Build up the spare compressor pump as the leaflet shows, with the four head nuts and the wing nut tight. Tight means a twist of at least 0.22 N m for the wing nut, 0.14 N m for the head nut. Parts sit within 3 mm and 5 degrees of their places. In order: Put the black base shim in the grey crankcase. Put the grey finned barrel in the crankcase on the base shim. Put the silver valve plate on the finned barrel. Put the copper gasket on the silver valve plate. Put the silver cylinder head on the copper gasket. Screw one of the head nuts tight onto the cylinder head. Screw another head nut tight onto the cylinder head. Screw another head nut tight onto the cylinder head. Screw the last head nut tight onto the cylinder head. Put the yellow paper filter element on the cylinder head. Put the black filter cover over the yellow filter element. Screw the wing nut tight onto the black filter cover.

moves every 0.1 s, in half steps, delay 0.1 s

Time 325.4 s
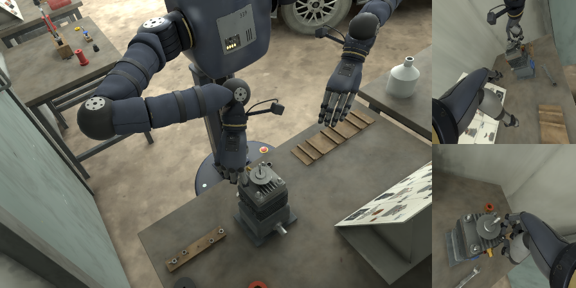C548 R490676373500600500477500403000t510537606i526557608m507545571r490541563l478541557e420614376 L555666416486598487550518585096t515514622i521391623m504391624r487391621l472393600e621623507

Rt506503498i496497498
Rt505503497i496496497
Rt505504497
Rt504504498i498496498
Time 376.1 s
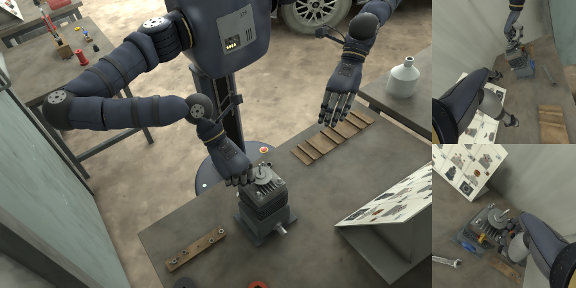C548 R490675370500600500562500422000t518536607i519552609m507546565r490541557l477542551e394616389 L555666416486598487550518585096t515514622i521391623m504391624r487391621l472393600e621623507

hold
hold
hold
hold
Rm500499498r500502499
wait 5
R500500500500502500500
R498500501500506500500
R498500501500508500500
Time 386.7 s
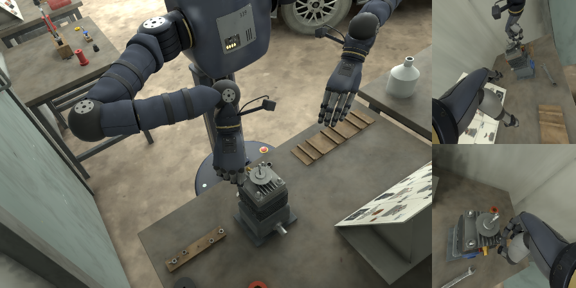C548 R489675372500600500495500400000t518535607i519552607m507544566r490540559l477541554e412618379 L555666416486598487550518585096t515514622i521391623m504391624r487391621l472393600e621623507

Rt503519487r500501499l501500499
Ri504483487
Rt503520486i504483486l501500499
hold
Rt503521485i504482485m499500499r499501499l501500499
hold
Rt503522484i504481484l501500499
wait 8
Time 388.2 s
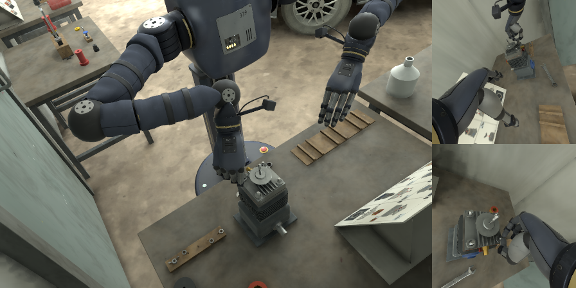C548 R489675372500600500495500400000t518536607i520552607m507545563r490542556l477542551e412618379 L555666416486598487550518585096t515514622i521391623m504391624r487391621l472393600e621623507

Rm500500499r500501499l501500499
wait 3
R500502500500502500500
R500502500500506500500
R500502500500508500500
R500502500500508500500
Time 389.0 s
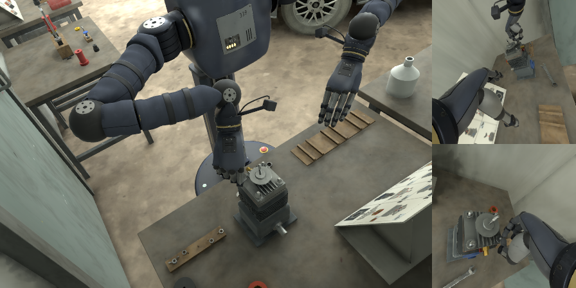C548 R489675372500600500492500400000t518536607i519552607m507545563r491542556l477542551e413618379 L555666416486598487550518585096t515514622i521391623m504391624r487391621l472393600e621623507

R499502498500508500500
R499502498500508500500
R499502498500508500500
R499502498500508500500
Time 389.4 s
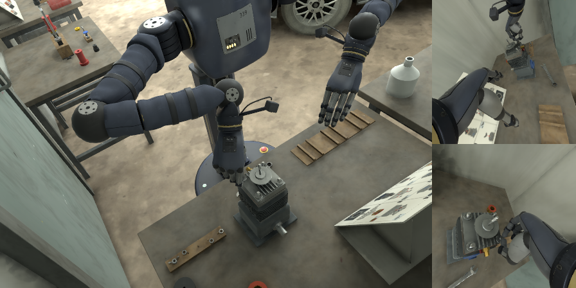C548 R489675372501600500486500401000t517536607i519552607m507545563r491542556l477542551e414618378 L555666416486598487550518585096t515514622i521391623m504391624r487391621l472393600e621623507

R501502497500508500500
R501502497500508500500
R501502497500508500500
R501502497500508500500
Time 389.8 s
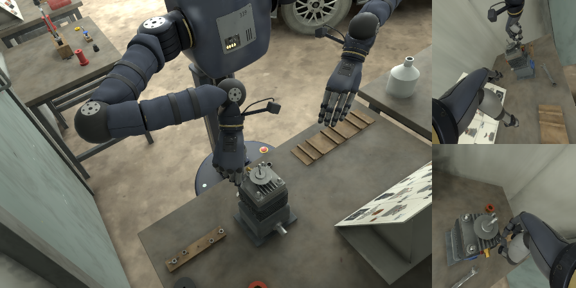C548 R489675372501600500480501402000t517536607i519552607m507545563r491542556l477542551e416618378 L555666416486598487550518585096t515514622i521391623m504391624r487391621l472393600e621623507

R501502497500508500500
R499502498500508500500
R501502497498508501500
R501502497498508501500
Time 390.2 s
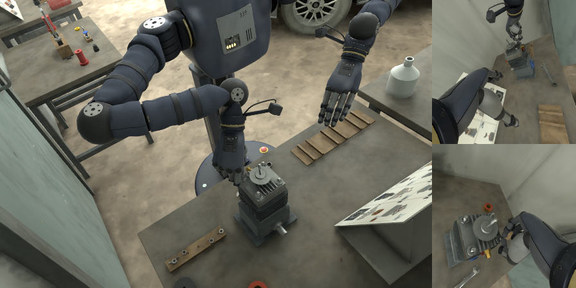C548 R489675372501600500475500403000t517536607i520552607m507545563r491542556l477542551e417619377 L555666416486598487550518585096t515514622i521391623m504391624r487391621l472393600e621623507

R501502497500508500500
R501502497500508500500
R501502497500508500500
R501502497500508500500
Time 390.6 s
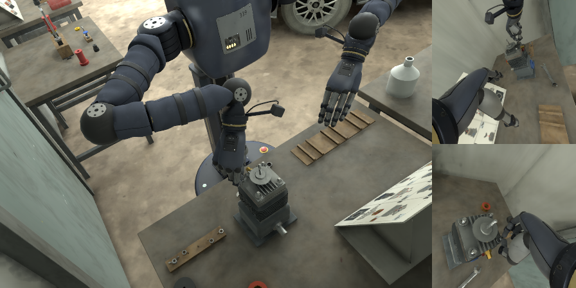C548 R489675372501600500469500405000t516536607i520552607m507545563r491542556l477542551e419619377 L555666416486598487550518585096t515514622i521391623m504391624r487391621l472393600e621623507

R501502497500508500500
R501502497500508500500
R501502497500508500500
R501502497500508500500
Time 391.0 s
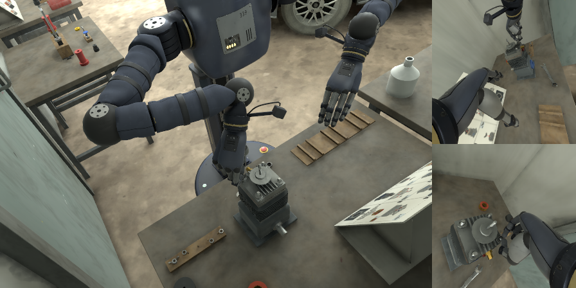C548 R489675372501600500464500407000t516536607i520552607m507545563r491542556l477542551e421619376 L555666416486598487550518585096t515514622i521391623m504391624r487391621l472393600e621623507

R501502497501508502500
R501502497501508502500
R501502497500508500500
R501502497500506500500
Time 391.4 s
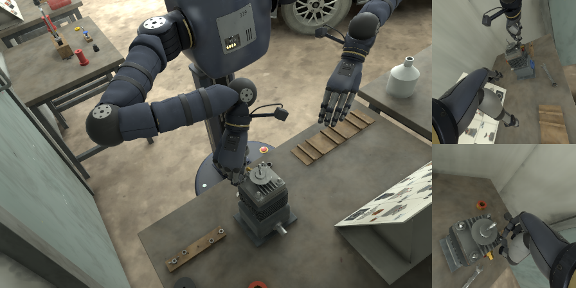C548 R489675372500600500459500409000t515536607i520552607m507545563r491542556l477542551e422620376 L555666416486598487550518585096t515514622i521391623m504391624r487391621l472393600e621623507

R501502497500504500500t506522483r499501500
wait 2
Rt504512493i502489493l501500500
Rt500500501i500499500r501500500l501500500
Rt500498500i500501500r501500500l501500500
Rt500497500i500503500l501500500
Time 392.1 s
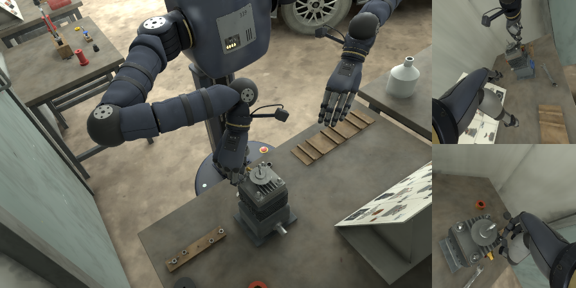C548 R489675372500600500457500410000t515535607i519552607m507545563r490542556l477542551e423620376 L555666416486598487550518585096t515514622i521391623m504391624r487391621l472393600e621623507

Rt500496500i499505500r499500500l499500500
Rt501493500i499510500m500499503r499499502l500499502
Rt501488499i498515500m500499506r499499505l501499504
Rt501492500m500500506r500499505l502499504
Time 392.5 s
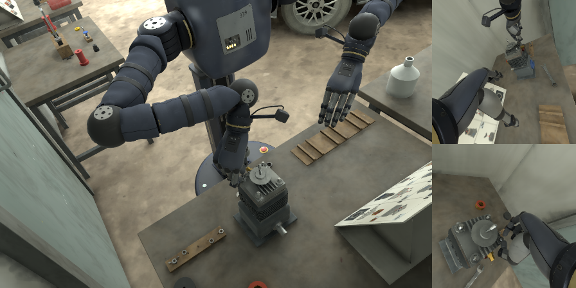C548 R490675372500600500456500410006t515530607i519558607m507544564r490542556l476541551e423620376 L555666416486598487550518585096t515514622i521391623m504391624r487391621l472393600e621623507

Rt501497500m500500506
Rt501501500m500500505r500500502l502498503
Rm500500504r500500502l501499503
Rl501499503
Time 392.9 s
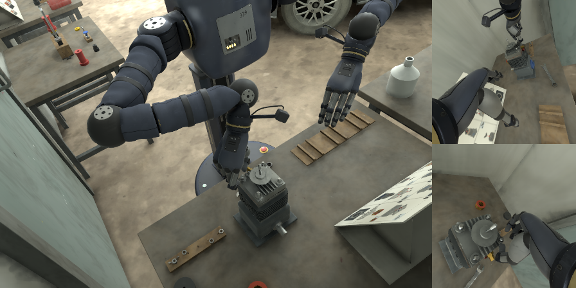C548 R490675372500600500457500410018t517523606i517569607m507544572r490541561l478540556e423620376 L555666416486598487550518585096t515514622i521391623m504391624r487391621l472393600e621623507

Rr500500502
Rr500500502l500500502
hold
Rr500499502
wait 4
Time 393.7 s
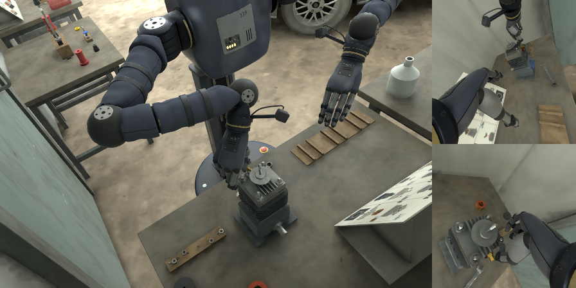C548 R490675372500600500457500410018t517524606i517570607m507544574r490540566l479539560e423620376 L555666416486598487550518585096t515514622i521391623m504391624r487391621l472393600e621623507

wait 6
R500500500500486500500e490488502
R500500500500472500500e479474505
R498500501500468500500
R498498501500468500500
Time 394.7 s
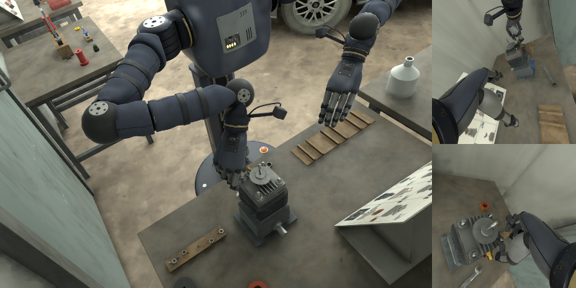C548 R490675372500600500469500405018t517524606i517570607m507544574r490540566l479539560e421617376 L555666416486598487550518585096t515514622i521391623m504391624r487391621l472393600e621622507

R499498498499468498500
R499498498499468498500
R499500498500468500500
R500500500500468500500
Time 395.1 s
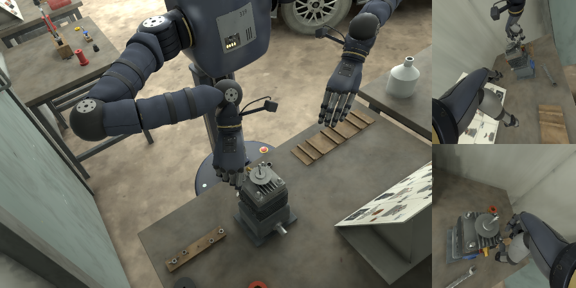C548 R489675372500600500493500400018t517524606i517570607m507544574r490540566l479539560e414616378 L555666416486598487550518585096t515514622i521391623m504391624r487391621l472393600e621622507

R502500499500468500500
R502500499500468500500
R499500498499468498500
R499500498499470498500
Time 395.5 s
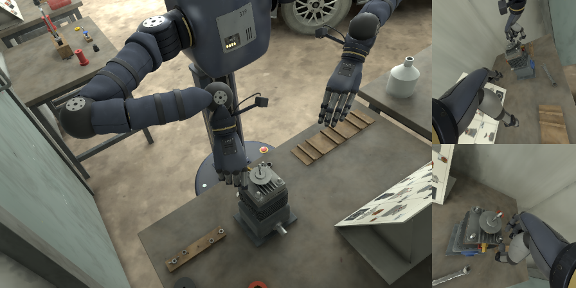C548 R490675371500600500517500402018t517524606i517570607m507544574r490540566l479539560e407616381 L555666416486598487550518585096t515514622i521391623m504391624r487391621l472393600e621622507

R500500500502480499500
hold
hold
hold
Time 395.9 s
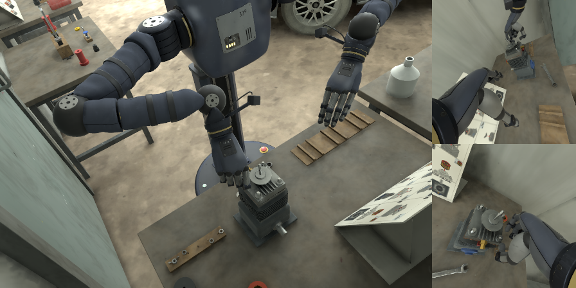C548 R490675371500600500529500404018t517524606i517570607m507544574r490540566l479539560e402617384 L555666416486598487550518585096t515514622i521391623m504391624r487391621l472393600e621622507

R500500500500508500500t500505500i500495500
R499502503500516500500
R499502503500520500500
R501502502498524501500t500499500i500499500
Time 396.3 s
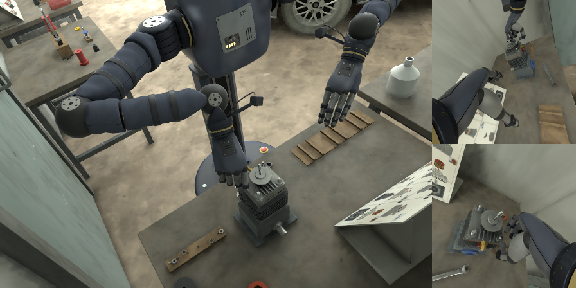C548 R490676371501600500522500402012t517528606i517565607m507544574r490540566l479539560e404617383 L555666416486598487550518585096t515514622i521391623m504391624r487391621l472393600e621622507

R501502502498528501500t500501499i500498499m500500498r500500498l500501498
R502504503500530500500t500498500i500499500m500500501r499500500l500500499
R502504503500530500500t500501499i500497499m500499500r500500499l500500499
R501504502501528502500t501501501i500501501m500500501r500500501l500500501
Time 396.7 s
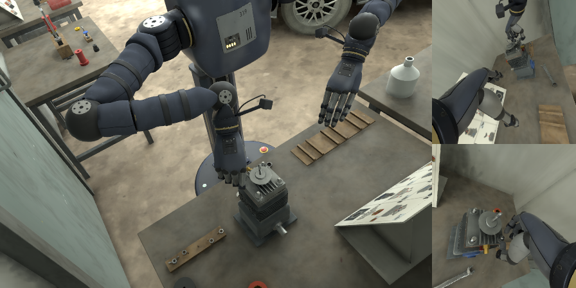C548 R490676372501600500501500400011t517527606i518564607m507544573r490540565l479539559e410618380 L555666416486598487550518585096t515514622i521391623m504391624r487391621l472393600e621622507

R503504501501528502500t500502500i500499500e534498486
R503504501500526500500t500501501i500502501
R501500502498522501500
R501500502498516501500
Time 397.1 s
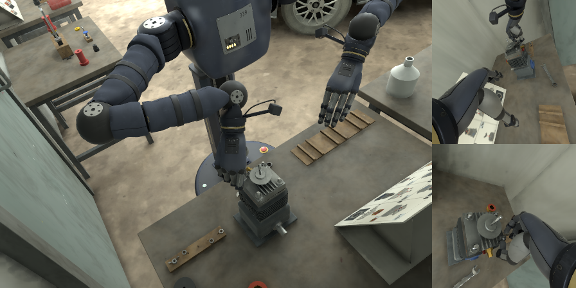C548 R490677372500600500480500402009t517529606i518564608m507544574r490540566l478539560e417618377 L555666416486598487550518585096t515514622i521391623m504391624r487391621l472393600e621623507

R501502502500508500500
hold
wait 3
Rt500505500i500495500
hold
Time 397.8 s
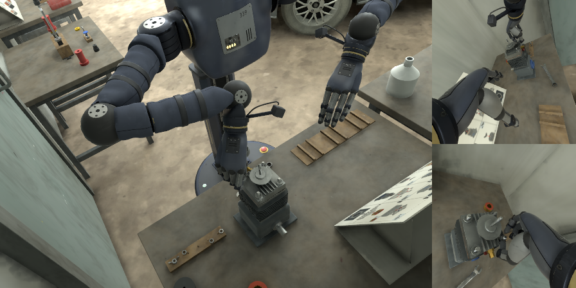C548 R490677372500600500475500403010t517529607i518565608m507544574r490540566l478539560e420619376 L555666416486598487550518585096t515514622i521391623m504391624r487391621l472393600e621623507

Ri500495500
Rt500497500i500495500
Rt500497499i500495500
Ri501494499
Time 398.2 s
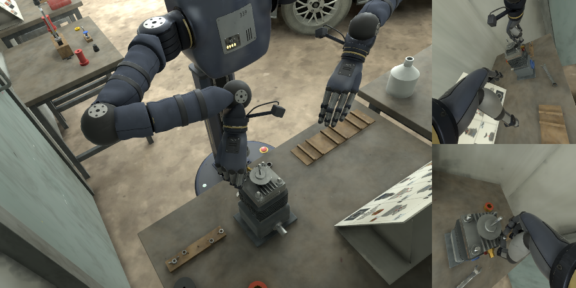C548 R490677372500600500475500403004t517532607i518559608m507544574r490540566l478539560e420619376 L555666416486598487550518585096t515514622i521391623m504391624r487391621l472393600e621623507

R500500500t501509496i502492495m499500499r500500499l501500499
Rt502519491i503485489m500500497r500500497l501500497
Rt503524487i505480484
Rt503523486i504479483m500500497r500500497l500500497
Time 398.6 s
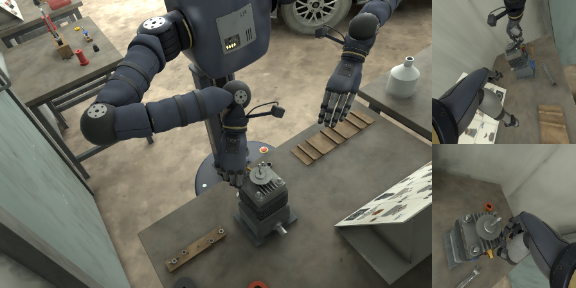C548 R490677372500600500475500403002t518533606i519556608m506544573r490540565l479539558e419619376 L555666416486598487550518585096t515514622i521391623m504391624r487391621l472393600e621623507

Rt503524485i505477482m500500497r500500497
Rm500500497r500500497l500500498
Rm500500497r500500497l501501498
hold
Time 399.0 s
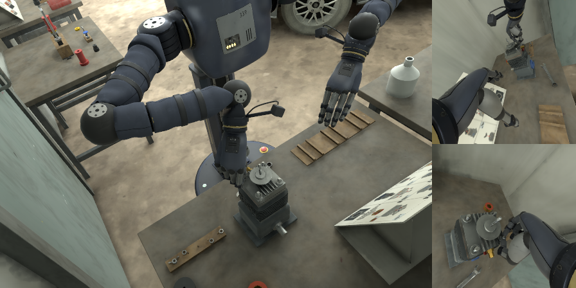C548 R490677372500600499475500403001t517534607i519557609m507544569r490540561l479539555e419619376 L555666416486598487550518585096t515514622i521391623m504391624r487391621l472393600e621623507

Rm500500497r500501497l500501498
hold
Ri506476480m500500497l500500498
R500502500501504502500
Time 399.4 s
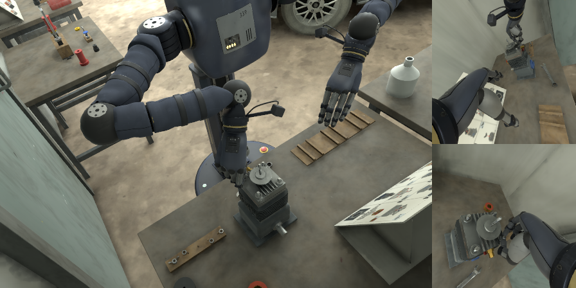C548 R490677372500600499475500403001t517534607i518557609m507544565r490541557l479541552e419619376 L555666416486598487550518585096t515514622i521391623m504391624r487391621l472393600e621623507

R500502500501510502500m500501498r499501499l500501499
R498502501500514500500
R499502498500514500500e514490495
R499502498500514500500t504525483i506476481r499501499l500500499
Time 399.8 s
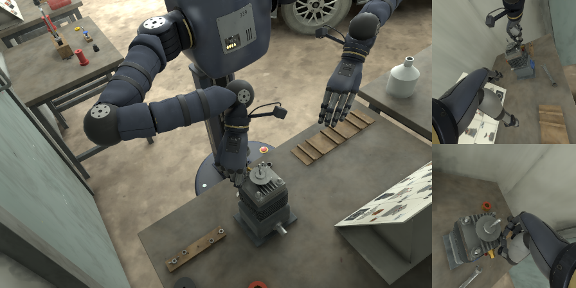C548 R490677372500600500468500405001t517534607i518557609m507545563r490541557l477542551e421619376 L555666416486598487550518585096t515514622i521391623m504391624r487391621l472393600e621623507

R497502499500514500500e515488497 Le500502500
R497502499500514500500r500502499
R497502499500514500500l501500500e517486496 Le501500502
R497502499501514502500
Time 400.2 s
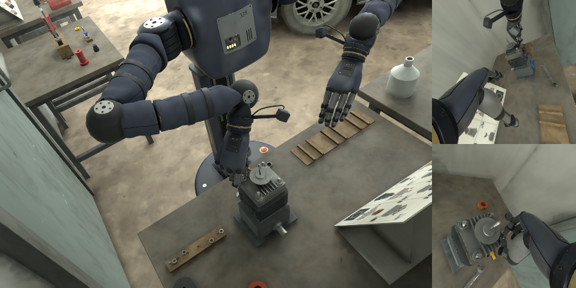C548 R490677372500600500459500409001t516534607i518557609m507545563r490542556l476542551e424617375 L555666416486598487549518585096t515514622i521391623m504391624r487391621l472393600e621623507

R498502501501514502500i506476481e518488497
R497502499500514500500r499501500e516486499
R497504499500514500500
R497504499500514500500e513490498
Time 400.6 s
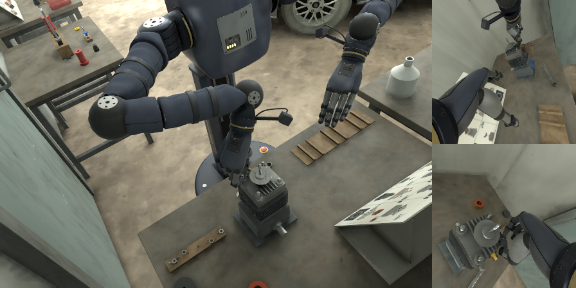C548 R491677372500600500450500414001t515534607i518557609m507545563r490543556l476542551e427613375 L555666416486598487550518585096t515514622i521391623m504391624r487391621l472393600e621623507

R497504499500510500500
R497504499501506502500
R497504499501506502500
R497504499500506500500e504496499
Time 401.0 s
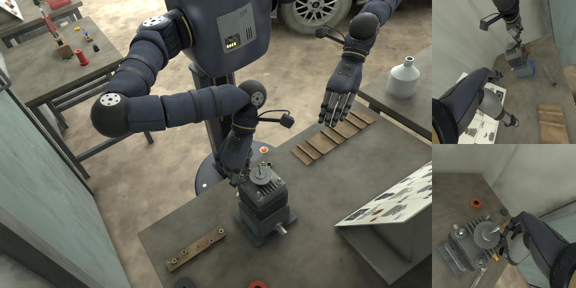C548 R491677372500600500445500417001t514534607i519557609m507545563r490543556l476542551e429612374 L555666416486598487550518585096t515514622i521391623m504391624r487391621l472393600e621623507

R496506501500506500500
R496506501500506500500
R496506501501506502500e504496499
R496506501501506502500
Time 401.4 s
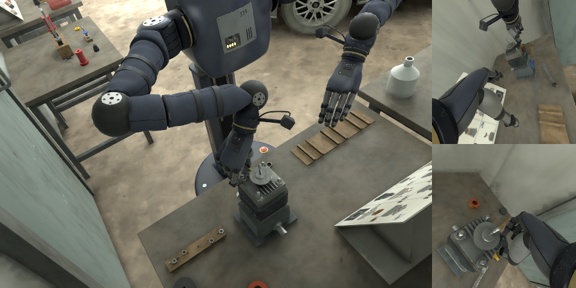C548 R491677372500600500441500419001t514534607i519557609m507545563r490543556l476542551e430611374 L555666416486598487550518585096t515514622i521391623m504391624r487391621l472393600e621623507

R496506501500506500500
R496506501500506500500
Ri506475481e506494501
R496506501501506502500
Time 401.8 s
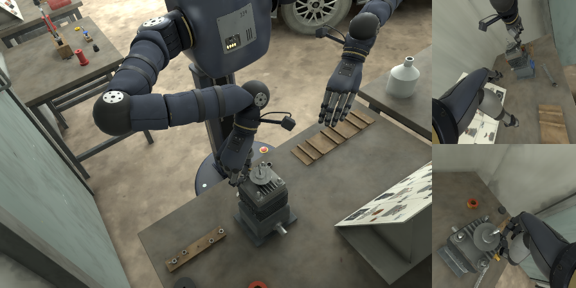C548 R491676372500600499439499421001t513534607i519557609m507545563r490543556l476542551e431611374 L555666416486598487550518585096t515514622i521391623m504391624r487391621l472393600e621623507

hold
R496506501500506500500
R496506501500506500500t508526482e504496499
R496506501501506502500
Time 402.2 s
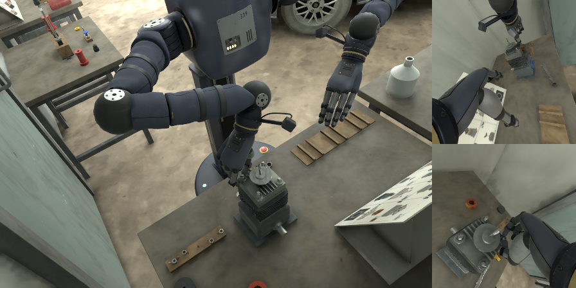C548 R491676372500600499436499423001t513534607i519556609m507545563r490543556l476542551e432610374 L555666416486598487550518585096t515514622i521391623m504391624r487391621l472393600e621624507

R496506501501506502500
hold
R496506501502502499500
hold
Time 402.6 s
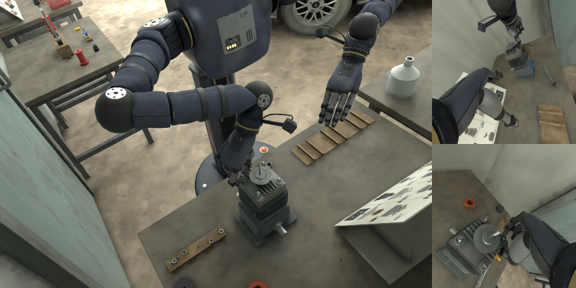C548 R491676372499600500434499425001t513534607i519556609m507545563r490543556l476542551e433609374 L555666416486598487550518585096t515514622i521391623m504391624r487391621l472393600e621624507

R496508501500502500500
hold
hold
hold
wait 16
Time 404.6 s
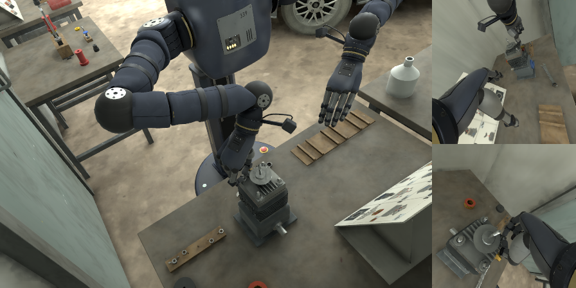C548 R491676372500600499434499425001t513534607i519556609m507545563r490543556l476542551e433609374 L555666416486598487550518585096t515514622i521391623m504391624r487391621l472393600e621624507

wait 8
R496506501501506502500e507490500
R496506501501510502500
R497508502500512500500e512488499
R497508502500512500500
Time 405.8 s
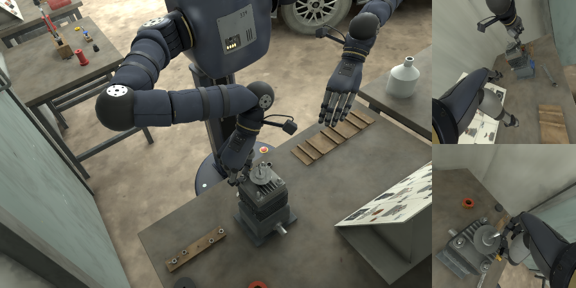C548 R491676372500600499431499428001t513534607i519557609m507545563r490543556l476542551e434607374 L555666416486598487550518585096t515514622i521391623m504391624r487391621l472393600e621623507

Re507492500
R494508502503504501500
hold
hold
